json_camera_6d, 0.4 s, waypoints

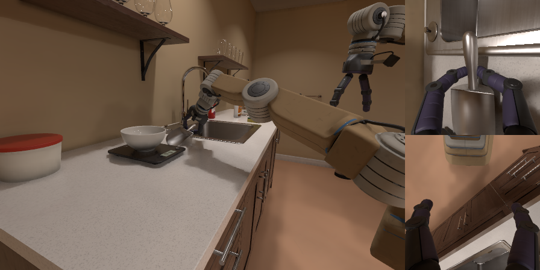R 441 -82 581, -2 97 23, -94 6 -33, 126, tips 0 -74 146, 0 74 147. L -61 -22 898, -38 56 74, 75 65 -11, 8, tips 0 12 145, 0 -13 145. Camera 1137, 3 -97 -23
{"right": {"position": [0.441, -0.082, 0.581], "rotation": [0.338, 0.223, -0.914, -0.941, 0.056, -0.335], "gripper": 0.126, "thumb": [0.000, -0.074, 0.146], "index": [0.000, 0.074, 0.147]}, "left": {"position": [-0.061, -0.022, 0.898], "rotation": [0.542, -0.512, 0.667, 0.748, 0.655, -0.106], "gripper": 0.008, "thumb": [0.000, 0.012, 0.145], "index": [0.000, -0.013, 0.145]}}

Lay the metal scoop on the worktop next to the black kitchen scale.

{"right": {"position": [0.442, -0.082, 0.581], "rotation": [0.339, 0.224, -0.914, -0.941, 0.055, -0.335], "gripper": 0.126, "thumb": [0.000, -0.074, 0.146], "index": [0.000, 0.074, 0.147]}, "left": {"position": [-0.063, -0.008, 0.901], "rotation": [0.544, -0.512, 0.665, 0.746, 0.657, -0.105], "gripper": 0.000, "thumb": [0.000, -0.013, 0.130], "index": [0.000, 0.025, 0.121]}}
